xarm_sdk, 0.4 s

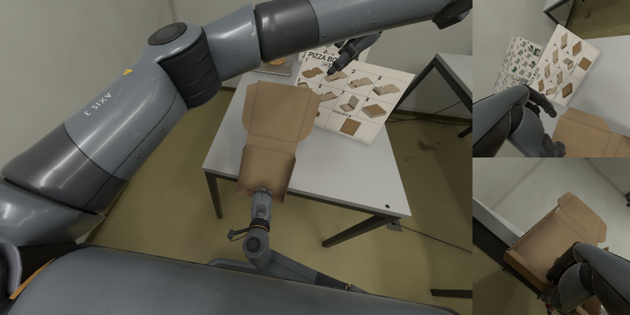R 421 -36 696, 66 -7 -75, 75 -2 67, 4, tips 17 33 124, 24 54 125, 6 54 124, -13 52 120. L 581 -164 1138, -1 39 -92, -88 44 20, 26, tips 16 -18 124, 26 -75 125, 6 -44 75, -13 -40 67. Base. Camera 121 11 1363, 57 9 -82, 15 -99 0
right.set_servo_cartesian([421.3, -36.4, 696.2, 138.2, 2.2, 86.1])
right.set_gripper_position(37)
right.move_thumb(16.5, 33.2, 123.7)
right.move_index(24.1, 54.0, 124.5)
right.move_middle(5.6, 53.7, 123.9)
right.move_ring(-13.0, 51.9, 120.0)
left.set_servo_cartesian([581.2, -163.9, 1138.0, 168.0, 19.8, -120.6])
left.set_gripper_position(226)
left.move_thumb(16.5, -17.5, 123.5)
left.move_index(26.1, -75.4, 124.9)
left.move_middle(5.6, -43.7, 74.9)
left.move_ring(-13.1, -40.4, 66.8)
base.move(0.0, 0.0, 0.0)

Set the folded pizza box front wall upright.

right.set_servo_cartesian([430.7, -37.1, 685.6, 127.5, 2.7, 86.0])
right.set_gripper_position(0)
right.move_thumb(18.9, 62.6, 111.6)
right.move_index(23.2, 39.4, 118.2)
right.move_middle(5.6, 49.2, 122.2)
right.move_ring(-13.1, 49.8, 119.2)
left.set_servo_cartesian([582.4, -163.7, 1137.7, 167.9, 19.7, -120.6])
left.move_thumb(16.6, -17.4, 123.5)
left.move_index(26.1, -75.5, 124.1)
left.move_middle(5.6, -43.7, 75.4)
left.move_ring(-13.1, -40.4, 67.6)
base.move(0.1, 0.0, 0.0)
